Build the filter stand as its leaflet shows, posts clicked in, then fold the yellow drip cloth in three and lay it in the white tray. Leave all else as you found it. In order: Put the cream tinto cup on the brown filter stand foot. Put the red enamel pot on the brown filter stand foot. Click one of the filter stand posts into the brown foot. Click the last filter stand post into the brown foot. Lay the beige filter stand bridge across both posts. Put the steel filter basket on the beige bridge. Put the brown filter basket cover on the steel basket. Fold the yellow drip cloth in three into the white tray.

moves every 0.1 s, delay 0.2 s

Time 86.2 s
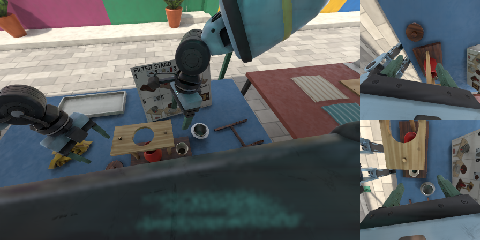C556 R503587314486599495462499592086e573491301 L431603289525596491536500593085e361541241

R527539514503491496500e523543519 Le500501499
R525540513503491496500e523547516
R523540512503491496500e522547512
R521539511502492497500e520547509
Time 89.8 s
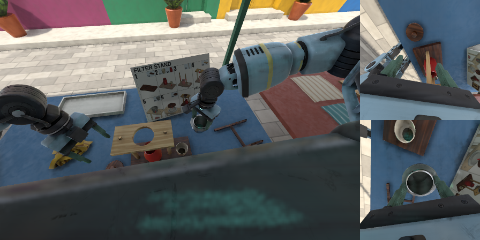C556 R525612326499600501433499574069e594526312 L431603289525596491536500593085e361541241

R488447494500493500500e495475493
R486448493499493500500e494475493
R483451491499493500500e490476494
R478453489500493500500
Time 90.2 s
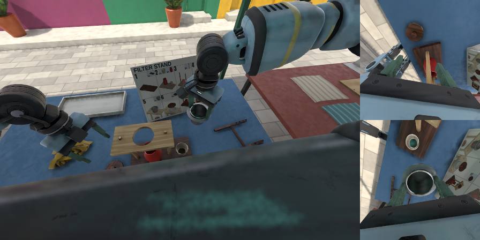C556 R520589323500600501425499567069e593515310 L431603289525596491536499593085e361541241

R471459485500492500500
R464467481500491500500
R458481478500492500500
R454493476500492500500e456490502
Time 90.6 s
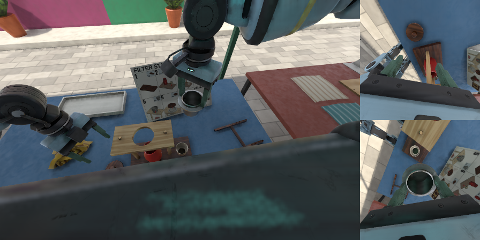C556 R510568318500600500418500558069e586505308 L431603289525596491536500593085e360541241

R453504475500492500500e452495501
R453509475500492501500e454500501
R455514477500492501500e456504500
R461519479500493500500e458509500
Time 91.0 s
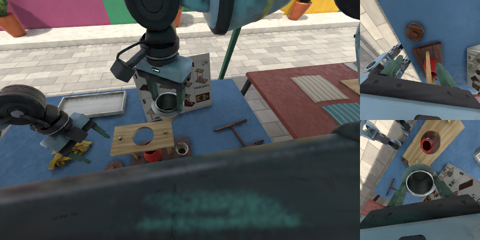C556 R490564307500600500412500547069e567501308 L431603289525596491536500593085e361541241

R471516484500495501500e469506498
R482512490500496501500
R491506496
hold
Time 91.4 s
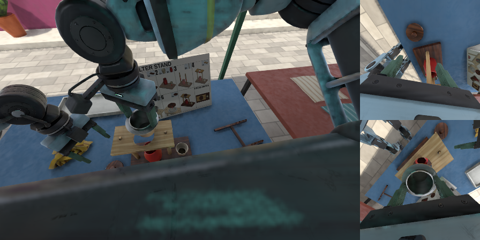C556 R473571298500600500407500537069e549503308 L431603289525596491536500593085e361541241

R500500500
R500500500
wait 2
R500500500
hold
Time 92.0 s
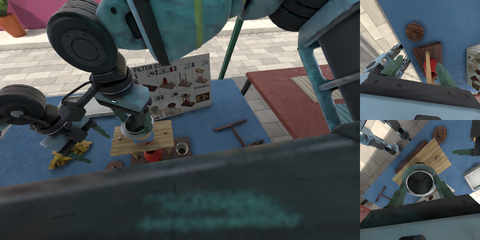C556 R471573297499600500407499536069e546504308 L431602289525596491536500593085e361541241

hold
R500506499
R499512499
R499515499
R499515500
R500516500
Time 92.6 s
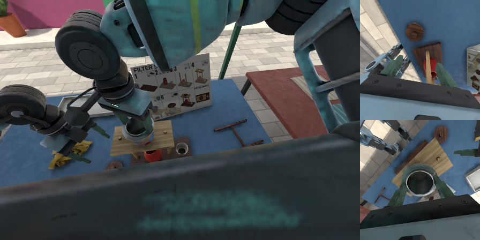C556 R470576297499600500407499536069e545505308 L431602289525596491536500593085e361541241

R500517500
R500516500
R500516500
R500515500
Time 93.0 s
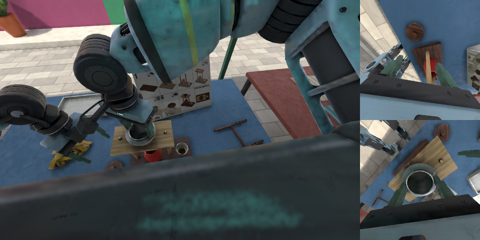C556 R470584297499600500407499536069e544509310 L431602289525596491536500593085e361541241

R500512499
R500507499
hold
hold
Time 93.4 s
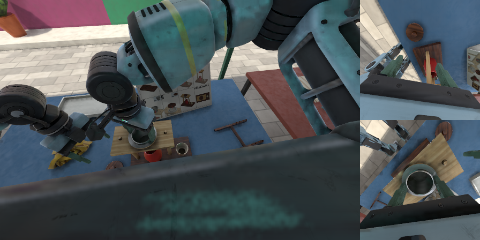C556 R470590297499600501407499536069e543512311 L431602289525596491536500593085e361541241

R500500500499500500515 L498511497499500499465
R500498500 L496523494499500498500
R501489501 L494534491499500498500
R504478501e507486496 L493540489499500497500e498510490
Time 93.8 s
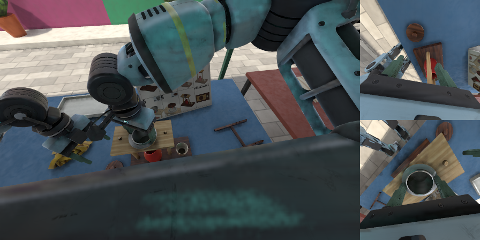C556 R470590297499600500407500536080e543512311 L430606288526596490536500593074e360542240

R517475503 L493542489499500497500e498510491
R531477505 L494539490500500497500e499510493
R541483508 L496530492
R546486509 L497518496500500499500
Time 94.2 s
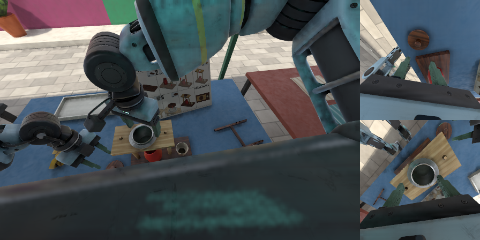C556 R475581298499600500407499536084e548508310 L427623284530595488536500593050e360547237

R547489508 L499509497
R546490507501500499500e548494495 L499504499
R544490507e546494492
R540491507e543497491 L500500500
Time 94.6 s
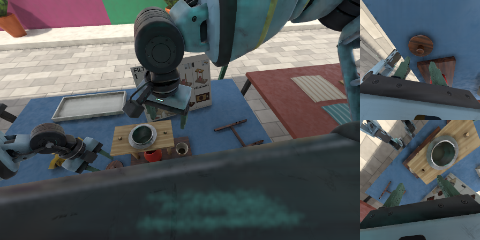C556 R495575301499600500407499536084e568505311 L426631281532594488536500593050e359550235

R531493506
R520494504
R510498501
hold
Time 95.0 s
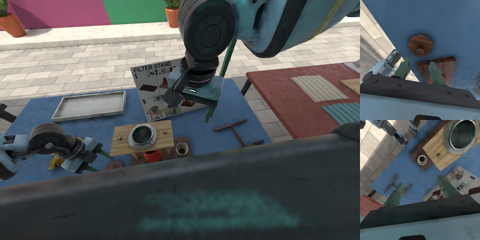C556 R511571303499600501407499536084e586503307 L426630281532594488536499593050e359550235

hold
hold
L500509500
L500519499
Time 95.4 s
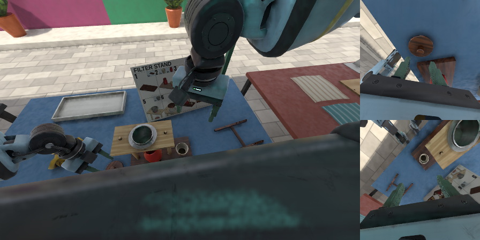C556 R512571304500600500407500536084e589504306 L426630281532594488536500593050e359550235

L500524498499499500500
L500524499
L500521499
L500517499
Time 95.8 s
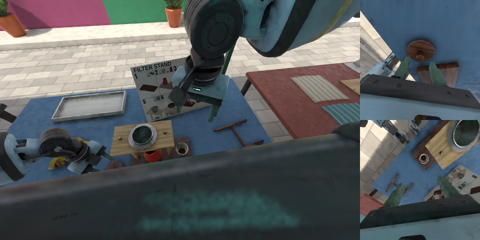C556 R512571304500600500407500536084e589504306 L426639281532594488535500594050e360552237

L500509500
hold
hold
L500500500500500500460
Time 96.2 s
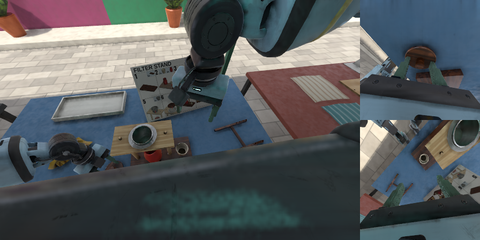C556 R512571304500600500407500536084e589504306 L426644280532594488535500594050e361555239

L500500500500500500460
L500500500500500500467
hold
hold
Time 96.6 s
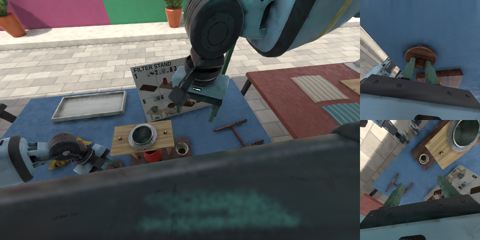C556 R512571304500600500407500536084e589504306 L426644280532594488535500594022e361555239

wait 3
L500488500
L501474500
R500500500 L503462500500502500500e497484494
L504455501500504500500
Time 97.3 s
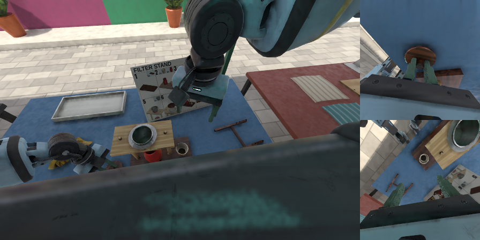C556 R512571304500600500407500536084e589504306 L426644280532594488535500594021e361554238

L507451502499506500500
L508451501499507499500
L509450502500507499500
L508450502500507500500
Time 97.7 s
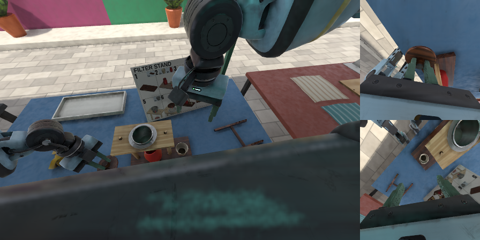C556 R512571304500600500407500536084e588504306 L428624281531594486540500592021e359548236

L509450502499507500500
L509451503499507500500e504481513
L510451504500507500500
L512451504500507500500
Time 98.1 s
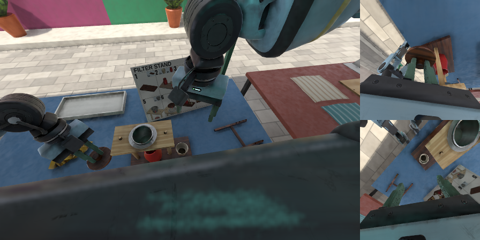C556 R512571304500600500407500536084e588504306 L432601282530594483549500587021e360542238

L516453505500508500500
L521457508499508500500
L530467512499508500500
L537478515500509500500e525481541
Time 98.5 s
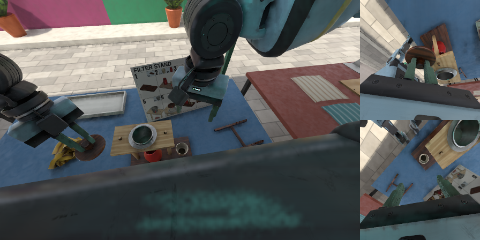C556 R512571304500600500407500536084e588504306 L437580284527594480559500581021e363533245

L542493517500509500500e529486543
L544506518500508500500e532493543
L541516516500508500500
L536519515501507499500
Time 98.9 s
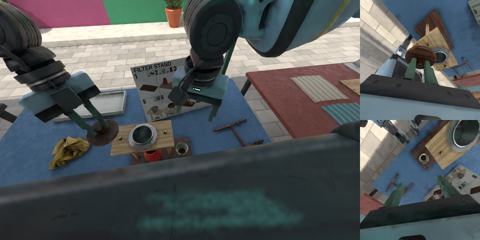C556 R512571304500600501407500536084e588504306 L453570291524594476569500572021e373526263

L526518511501506499500
L516514506
L507507503500501500500
L502503501500501500500
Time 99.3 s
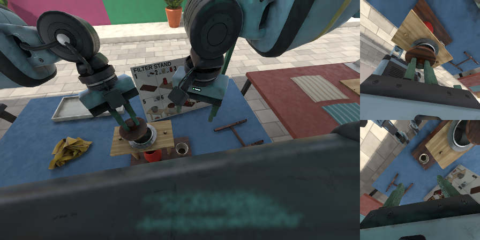C556 R512571304500600500407500536084e588504306 L468577296522594474577500564021e386527278

hold
hold
hold
hold
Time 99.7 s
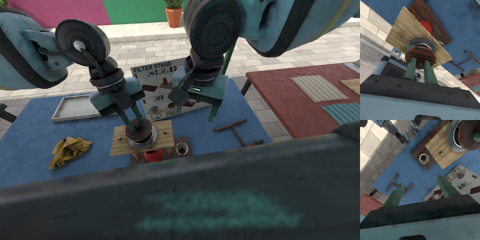C556 R512571304500600500407500536084e588504306 L470579297521594473578500563021e388528279

hold
L502504498
L503509497499500501500
L502511497
L501511499
L500510500
L500508500
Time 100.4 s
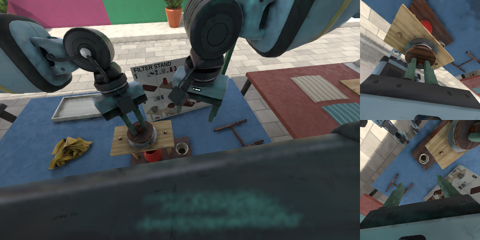C556 R512571304500600500407500536084e588504306 L471582296520594473578501563021e389529280

L500504500
hold
L500500500
hold
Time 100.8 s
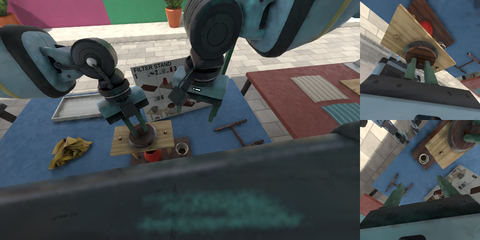C556 R512571304500600500407500536084e588504306 L471586296520594473578501563021e389531281

L500500500500500500529
hold
hold
hold
L500498500
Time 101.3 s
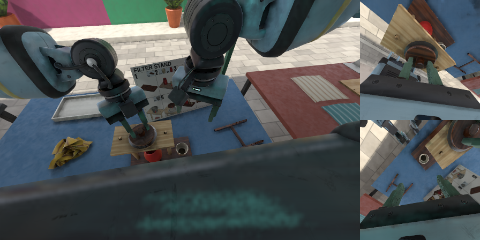C556 R512571304500600500407500536084e588504306 L471586296520594473578501563036e389531281

L500487500
L500475500
L501472499
L501477499
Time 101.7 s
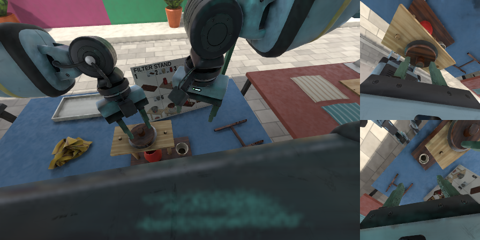C556 R512571304500600500407500536084e588504306 L471583296520594473578501563050e389530280

L500487500
hold
hold
hold
